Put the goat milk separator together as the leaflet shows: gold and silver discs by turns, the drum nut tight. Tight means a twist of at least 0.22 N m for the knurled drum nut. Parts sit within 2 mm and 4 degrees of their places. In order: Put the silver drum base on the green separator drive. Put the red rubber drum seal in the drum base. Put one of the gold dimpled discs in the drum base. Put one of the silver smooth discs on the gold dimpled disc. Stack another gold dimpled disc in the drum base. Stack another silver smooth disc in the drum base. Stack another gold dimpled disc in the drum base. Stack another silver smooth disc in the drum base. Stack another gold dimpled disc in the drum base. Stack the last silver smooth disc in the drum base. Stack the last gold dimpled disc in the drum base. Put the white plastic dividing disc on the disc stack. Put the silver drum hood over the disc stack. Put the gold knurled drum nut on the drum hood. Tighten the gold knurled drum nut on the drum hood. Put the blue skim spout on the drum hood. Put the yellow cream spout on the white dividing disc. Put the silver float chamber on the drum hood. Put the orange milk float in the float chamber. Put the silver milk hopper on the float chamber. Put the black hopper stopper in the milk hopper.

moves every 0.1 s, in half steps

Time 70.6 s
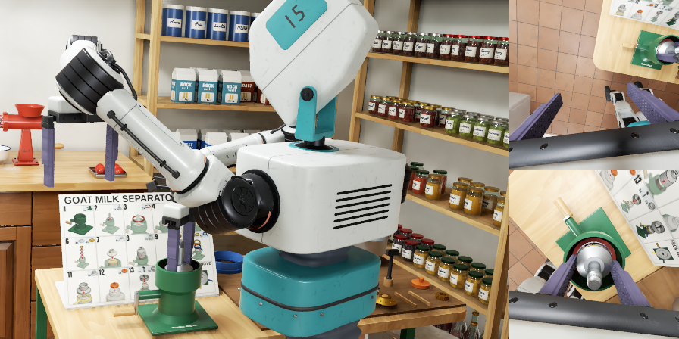C511 R467650654500600500535500594073e535566681 L418585594500600500573500569128e437526522

hold
hold
R500496500
R500486500
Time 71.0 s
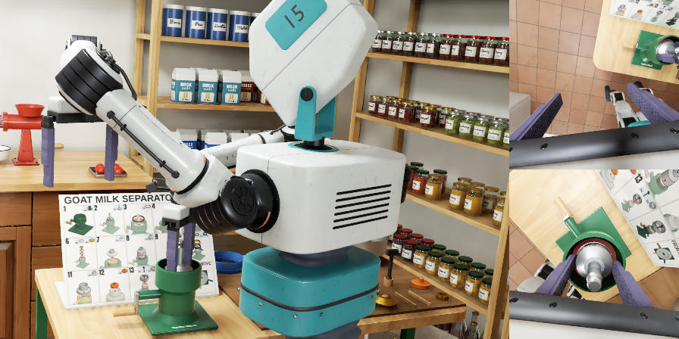C511 R467651654500600500535500594073e535566681 L417585594500600500573500569128e437526522

R500474500
R504464502
R515462503500500500509
R536476510
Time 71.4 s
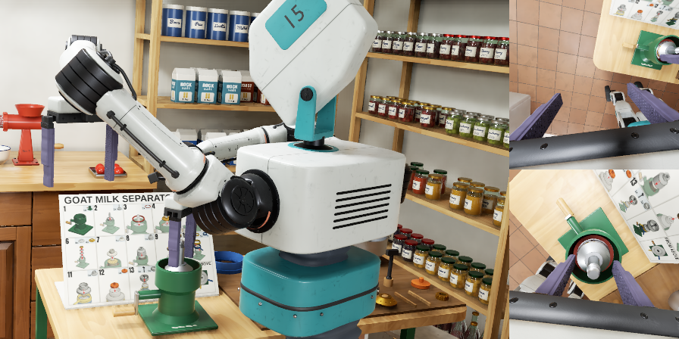C511 R468644654500600500535500594073e537563682 L417585594500600500573500569128e437526522

R558496518
R578508525
R592512526
R597518525
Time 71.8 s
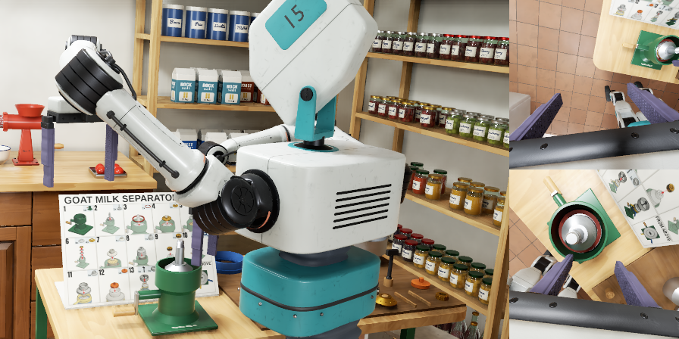C511 R484644659499600500535500594082e551561690 L417585594500600500573500569128e437526522

R595522527
R595526527e585504524
R595528524e589506519
R595528524e590512513
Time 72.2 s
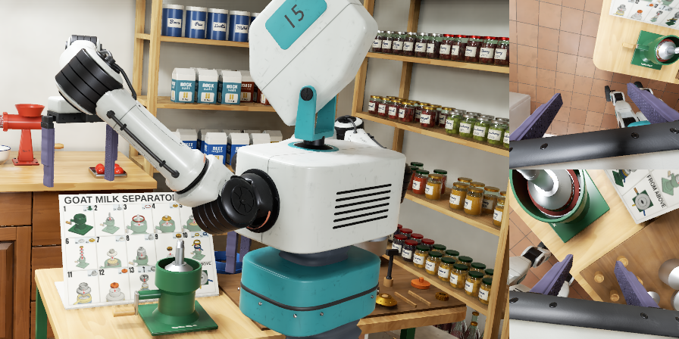C511 R505650665499600500535500594082e571563696 L417585594500600500573500569128e437526522

R597530525e599516509
R595532527e598518501
R594532525
R595534524
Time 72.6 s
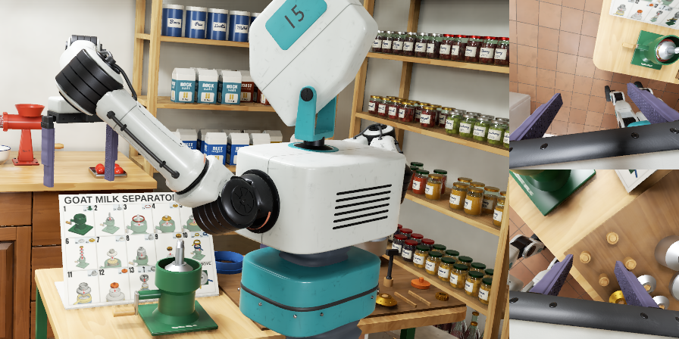C511 R526657671499600500535500594082e594567696 L417585594500600500573500569128e437526522

R598534524
R597530523
R594528522
R593530524
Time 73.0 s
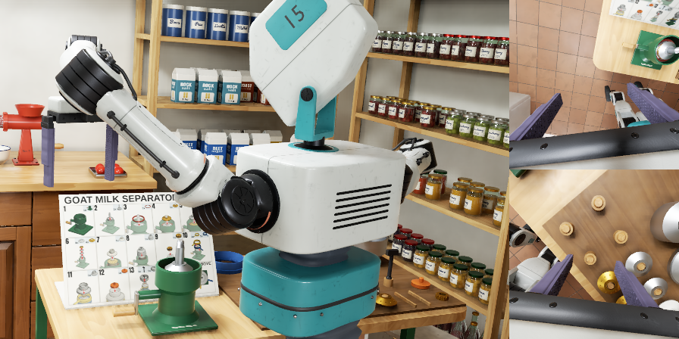C511 R547663676499600500535500594082e619573689 L417585594500600500573500569128e437526522

R590530526
R580526524
R566522519
R540522512
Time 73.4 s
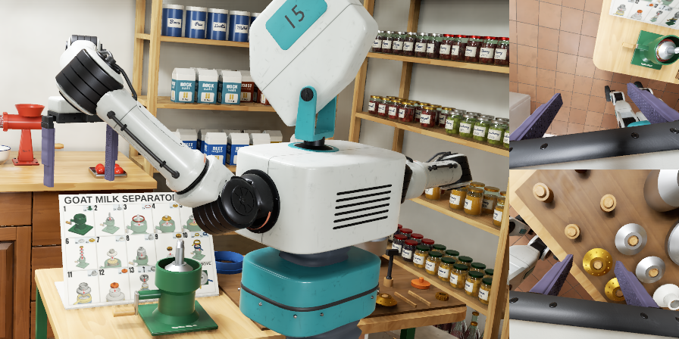C511 R565669681499600500535500594082e637579676 L418585594500600500573500569128e437526522

R518520506
R507512502
hold
hold
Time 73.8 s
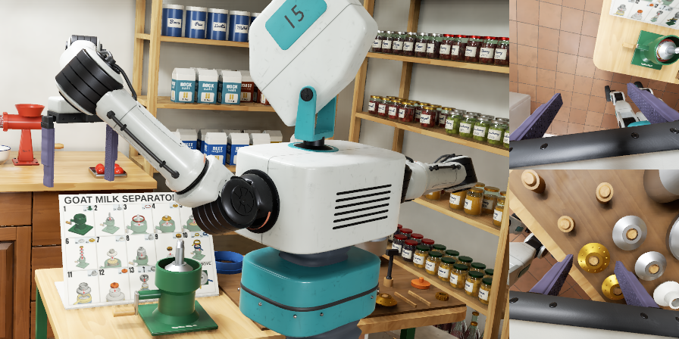C511 R568672682500600500535500594082e638579674 L417585594500600500573500569128e437526522

R500506500
R498514501
R497524500
R499532498
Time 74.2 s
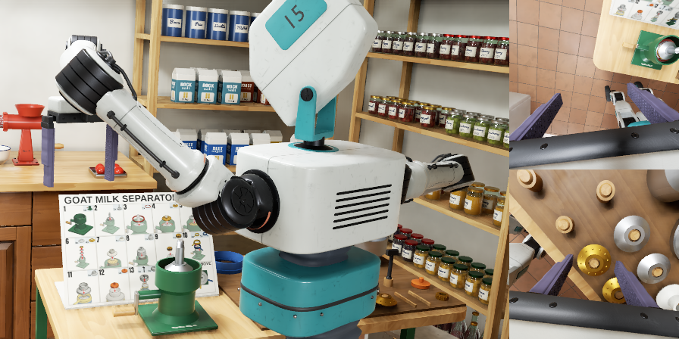C511 R567676682500600500535500594082e636579676 L417585594500600500573500569128e437526522

R500528500
R500518500
R500506500500500500500
R500502500
